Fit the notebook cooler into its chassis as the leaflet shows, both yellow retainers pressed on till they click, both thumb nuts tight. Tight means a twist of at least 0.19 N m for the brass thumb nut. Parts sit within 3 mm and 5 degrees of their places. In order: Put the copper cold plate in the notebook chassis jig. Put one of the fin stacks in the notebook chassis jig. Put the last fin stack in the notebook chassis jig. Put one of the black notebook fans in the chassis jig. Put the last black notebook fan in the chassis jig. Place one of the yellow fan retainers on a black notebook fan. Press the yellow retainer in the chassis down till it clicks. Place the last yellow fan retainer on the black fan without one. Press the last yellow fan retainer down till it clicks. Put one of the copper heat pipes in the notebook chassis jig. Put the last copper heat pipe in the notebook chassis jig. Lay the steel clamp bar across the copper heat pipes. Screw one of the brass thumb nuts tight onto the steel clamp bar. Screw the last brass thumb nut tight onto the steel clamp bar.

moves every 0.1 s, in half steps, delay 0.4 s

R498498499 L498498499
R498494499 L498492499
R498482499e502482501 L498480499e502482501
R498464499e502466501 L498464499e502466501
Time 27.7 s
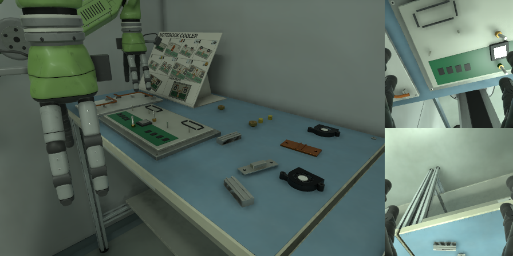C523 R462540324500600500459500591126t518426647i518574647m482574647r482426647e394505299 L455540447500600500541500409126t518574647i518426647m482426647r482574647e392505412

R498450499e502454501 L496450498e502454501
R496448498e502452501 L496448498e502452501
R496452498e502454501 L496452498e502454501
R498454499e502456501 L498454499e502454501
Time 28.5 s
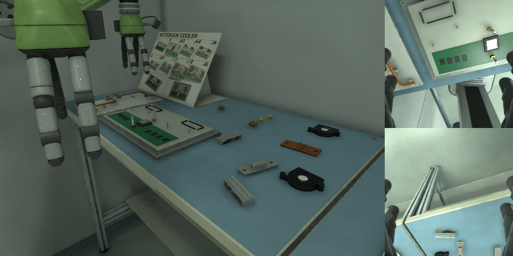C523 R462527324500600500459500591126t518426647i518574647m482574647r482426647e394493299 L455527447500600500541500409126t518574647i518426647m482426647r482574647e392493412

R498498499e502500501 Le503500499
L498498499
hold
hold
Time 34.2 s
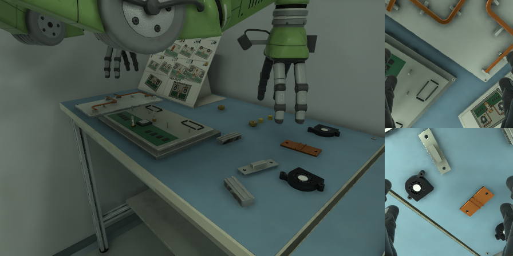C523 R545537374500600500503500600126t518426647i518574647m482574647r482426647e483494331 L436537480499600500523500597126t518574647i518426647m482426647r482574647e405497413

hold
hold
hold
hold
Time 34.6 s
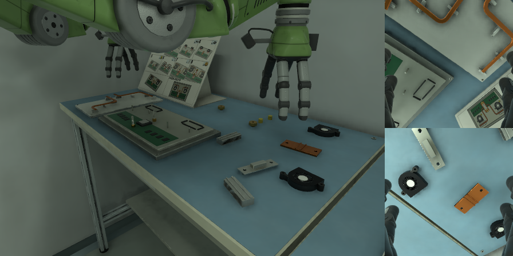C523 R546536376500600500501500600126t518426647i518574647m482574647r482426647e485494333 L435537481500600500522500598126t518574647i518426647m482426647r482574647e406497413

hold
hold
hold
hold
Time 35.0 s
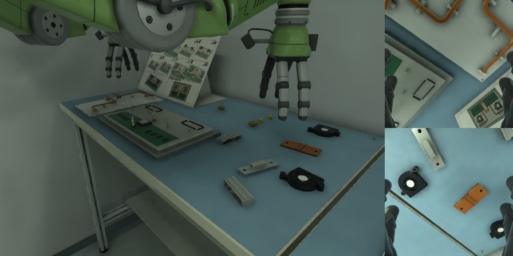C523 R546537377500600500501500600126t518426647i518574647m482574647r482426647e485494333 L436537481500600500522500598126t518574647i518426647m482426647r482574647e406497414

hold
hold
hold
hold
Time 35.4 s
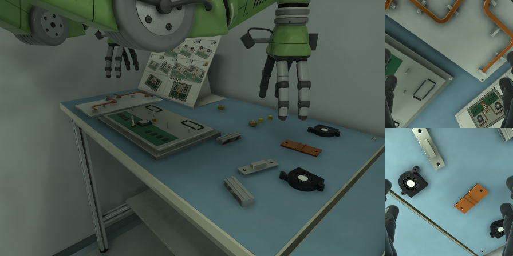C523 R546536376500600500501500600126t518426647i518574647m482574647r482426647e485494333 L436537481500600500522500598126t518574647i518426647m482426647r482574647e406497414

hold
hold
hold
R506504502500504500500t500502500i500499500m500499500r500501500
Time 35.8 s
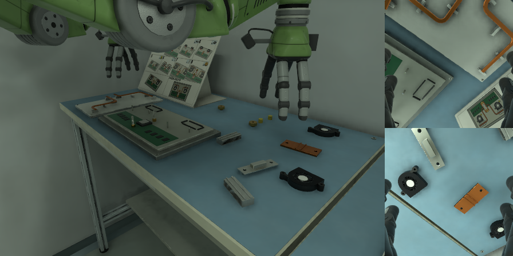C523 R546537376500600500501500600126t518426647i518574647m482574647r482426647e485494333 L436537481500600500522500598126t518574647i518426647m482426647r482574647e406497414

R512510507500512500500t500507500i500493500m500493500r500507500
R521520511500522500500t500512500i500488500m500488500r500512500
R531528518500532500500t500511500i500489500m500489500r500511500
R542536525501540498500t500509499i500490499m500490499r500510499
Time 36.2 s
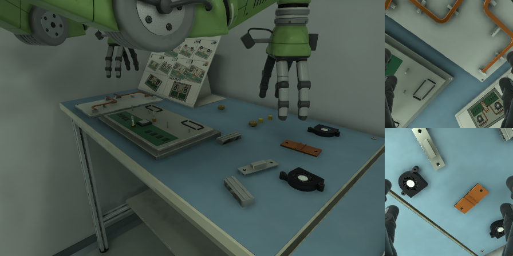C523 R546536376500600500501500600126t518426647i518574647m482574647r482426647e485494333 L436537481500600500522500598126t518574647i518426647m482426647r482574647e406497414

R546542529501544498500t500506500i500489500m500489500r500511500
R548546530501548498500t500505500i500489500m500489500r500511500
R546546529501548498500t500505500i500488500m500488500r500512500
R543544525503544497500t500506500i500489497m500489497r500511497
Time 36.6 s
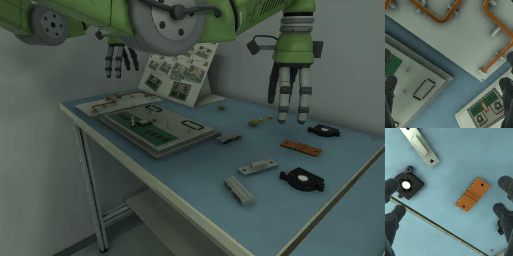C523 R551541379499600500517500599109t518437647i518563647m482563647r482437647e490495336 L436537481500600500522500598126t518574647i518426647m482426647r482574647e406497414

R536542522503538497500t500508500i500489493m500489493r500511493
R526540516501528498500t500508500i500488487m500488487r500512487
R518536510501518498500t500509497i500488486m500488486r500512486
R509526504t500509493i500491490m500491490r500509490
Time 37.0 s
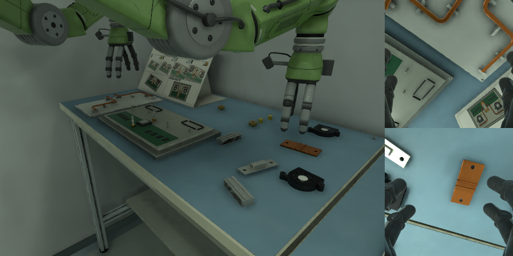C523 R561551386499600499549501587089t518445647i518550647m482550647r482450647e499497342 L436537481500600500522500598126t518574647i518426647m482426647r482574647e406497414

R502518501t500509491i500496496m500496496r500504496
Rt500510487i500498499m500498499r500502499
Rt500511493i500497499m500497499r500503499
Rt500509500i500488496m500488496r500512496
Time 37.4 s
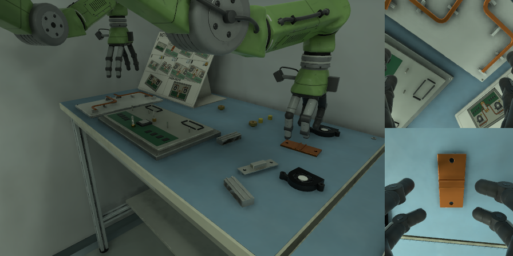C523 R568559390499600499566501575063t518455646i518534635m482534635r482466635e504496346 L436537481500600500522500598126t518574647i518426647m482426647r482574647e406497414

R499500497t500497502i500499500m500499500r500501500
Rt500499497i500502501m500502501r500498501
Rt500498495i500509502m500509502r500491502
R496504498i500506501m500506501r500494501
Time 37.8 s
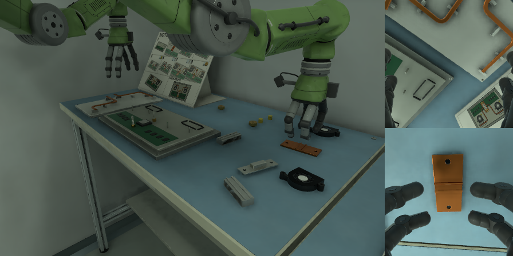C523 R568562390500600500567500574045t518468633i518529630m482529630r482471630e505497346 L436537481500600500522500598126t518574647i518426647m482426647r482574647e406497414

R496512498
R496524498
R498532499
R498532499
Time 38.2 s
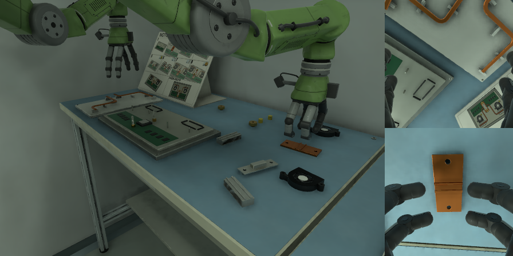C523 R568562390500600500567500574043t518469632i518528630m482528630r482472630e504497346 L436537481500600500522500598126t518574647i518426647m482426647r482574647e406497414

R499528497
R499520497503502499500
R499512497
R496506498500500500500
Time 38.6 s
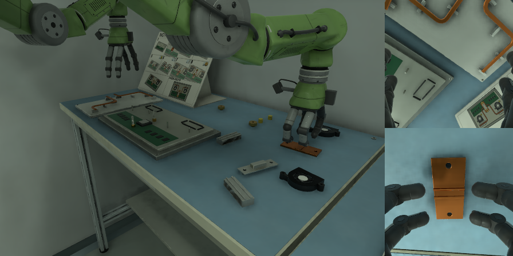C523 R568567390500600500567500574047t518469631i518531631m482531631r482469631e505497346 L436537481500600500522500598126t518574647i518426647m482426647r482574647e406497414

R498500499
hold
Rt500501500i500497500m500497500r500503500
Rt500503500i500495500m500495500r500505500
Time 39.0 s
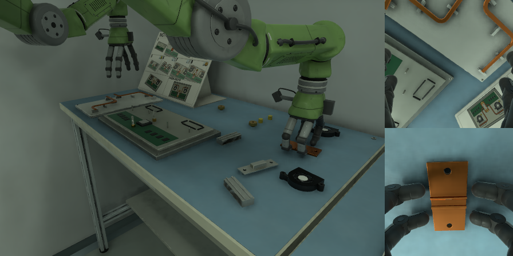C523 R568572390500600500567500574047t518469631i518531631m482531631r482469631e505498346 L436537481500600500522500598126t518574647i518426647m482426647r482574647e406497414

Ri500495500m500495500r500505500
Rt500504500i500495500m500495500r500505500
Rt500505500i500495500m500495500r500505500
Ri500495500m500495500r500502500
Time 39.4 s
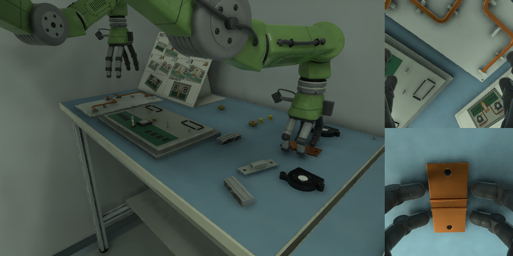C523 R568572390500600500567500574045t518469631i518530631m482530631r482470631e505498346 L436537481500600500522500598126t518574647i518426647m482426647r482574647e406497414

Rt500499500i500499500m500499500r500501500
Rt500501498i500495497m500495497r500506497
Rt500502498i500494497m500494497
hold
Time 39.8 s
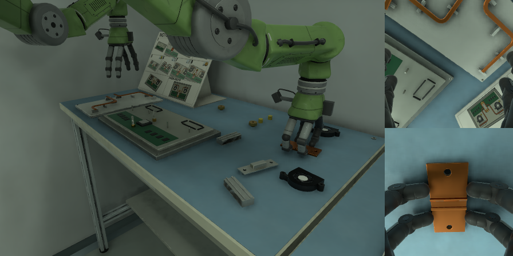C523 R568572390500600500567500574036t518474631i518525631m482525631r482474631e505498346 L436537481500600500522500598126t518574647i518426647m482426647r482574647e406497414

Ri500496499
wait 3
R499500497
R499496497
R499492497
R499482497i500495498r500506498
R498472499t500503499i500494498m500494498r500507498
R498462499m500493498r500508497
R498454499t500504498i500493497m500492497r500509496
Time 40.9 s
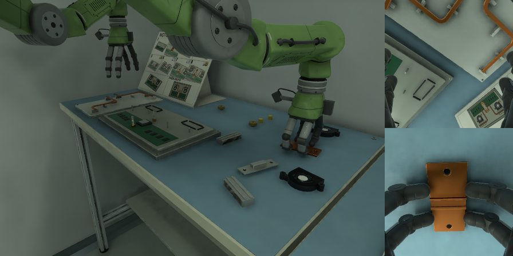C523 R568572390500600500567500574034t518474630i518524630m482524630r482475630e505498346 L436537481500600500522500598126t518574647i518426647m482426647r482574647e406497414

R499448497i500492497r500510496
R499446497t500505498i500491496m500491496r500511496
R499458497t500506498i500490496m500490496r500512495
R498472499i500489495m500489495
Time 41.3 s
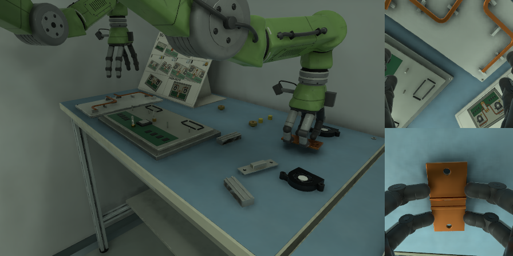C523 R568566390500600500567500574034t518474630i518524630m482524630r482475630e504498346 L436537481500600500522500598126t518574647i518426647m482426647r482574647e406497414

R500484500t500507497i500488495m500488495r500514494
hold
hold
hold
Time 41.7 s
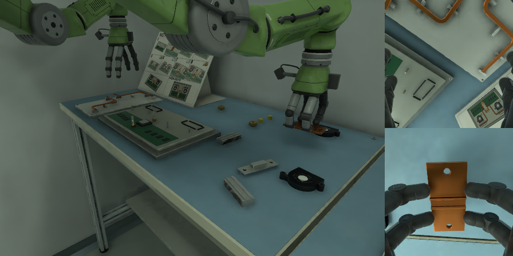C523 R568556390500600500567500574034t518474630i518524630m482524630r482475631e504496345 L436537481500600500522500598126t518574647i518426647m482426647r482574647e406497414

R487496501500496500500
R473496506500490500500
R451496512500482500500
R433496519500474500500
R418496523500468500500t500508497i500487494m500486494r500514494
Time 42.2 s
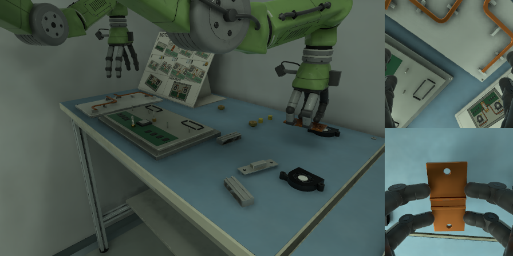C523 R568555390500600500567500574034t518474630i518524630m482524630r482475631e504496346 L436537481500600500522500598126t518574647i518426647m482426647r482574647e406497414

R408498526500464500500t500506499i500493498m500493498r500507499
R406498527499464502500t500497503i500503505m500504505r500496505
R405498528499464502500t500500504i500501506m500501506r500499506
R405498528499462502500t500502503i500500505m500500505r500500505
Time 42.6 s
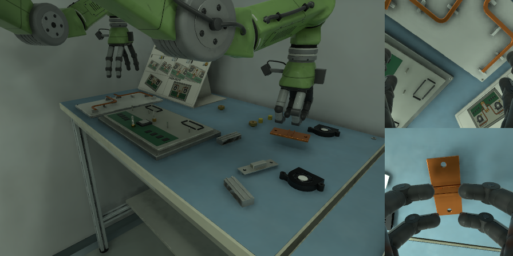C523 R559555393500600500557500582019t518480628i518515627m482515627r482485626e498499345 L436537481500600500522500598126t518574647i518426647m482426647r482574647e406497414

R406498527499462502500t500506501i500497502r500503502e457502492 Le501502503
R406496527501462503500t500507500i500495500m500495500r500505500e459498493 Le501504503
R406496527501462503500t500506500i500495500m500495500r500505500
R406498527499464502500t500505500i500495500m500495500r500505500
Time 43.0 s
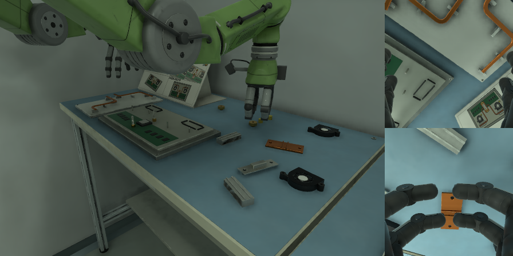C523 R539554399501600500533500594016t518481630i518513629m482513629r482487629e486503343 L436537481500600500522500598126t518574647i518426647m482426647r482574647e406497414

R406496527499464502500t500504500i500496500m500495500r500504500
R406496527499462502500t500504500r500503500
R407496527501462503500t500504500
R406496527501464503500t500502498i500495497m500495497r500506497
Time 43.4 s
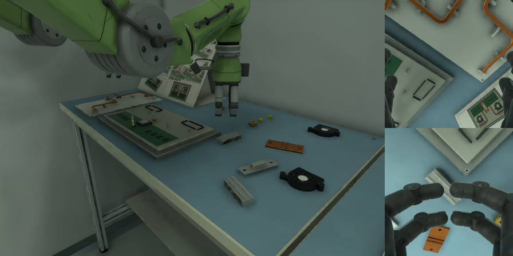C523 R519554405500600500505500600003t518489631i518508631m482509631r482492631e477503341 L436537481500600500522500598126t518574647i518426647m482426647r482574647e406498414

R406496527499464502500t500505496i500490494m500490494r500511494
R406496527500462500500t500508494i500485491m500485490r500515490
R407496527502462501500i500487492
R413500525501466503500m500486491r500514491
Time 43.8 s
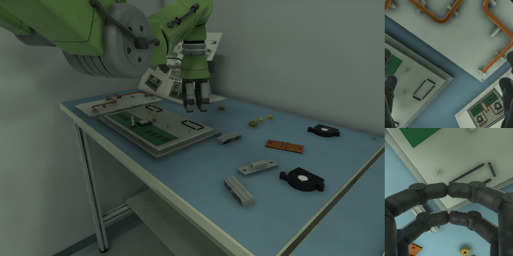C523 R498553412500600499478501598000t518493631i518506631m482506632r482493632e470504341 L436537481500600500522500598126t518574647i518426647m482426647r482574647e406498414

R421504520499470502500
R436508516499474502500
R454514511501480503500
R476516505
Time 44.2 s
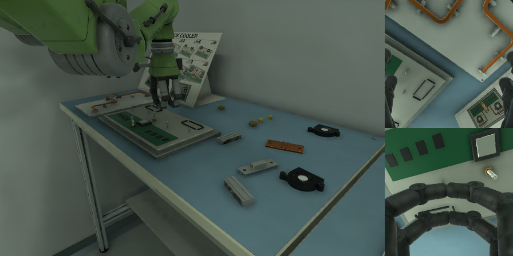C523 R478553418500600499452501588000t518493630i518504631m482506631r482494631e465503343 L436537481500600500522500598126t518574647i518426647m482426647r482574647e406498414

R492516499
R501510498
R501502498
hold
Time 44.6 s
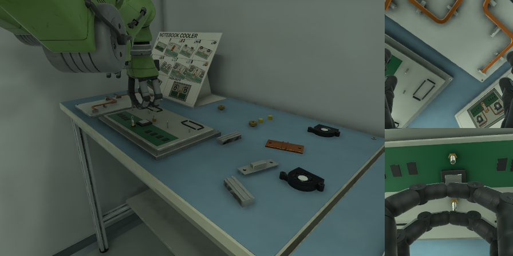C523 R464555422500600498436501577000t518493630i518504631m482506631r482495631e461503347 L436537482500600500522500598126t518574647i518426647m482426647r482574647e406498414

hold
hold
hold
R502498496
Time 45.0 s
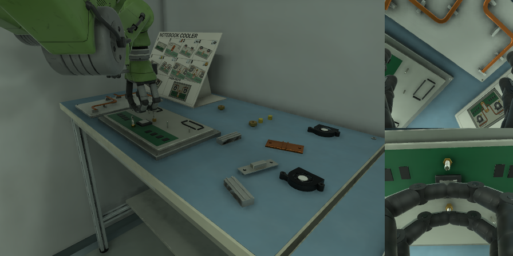C523 R463557423499600499435500576000t518493630i518504631m482506631r482495631e461504347 L436537481500600500522500598126t518574647i518426647m482426647r482574647e406498414

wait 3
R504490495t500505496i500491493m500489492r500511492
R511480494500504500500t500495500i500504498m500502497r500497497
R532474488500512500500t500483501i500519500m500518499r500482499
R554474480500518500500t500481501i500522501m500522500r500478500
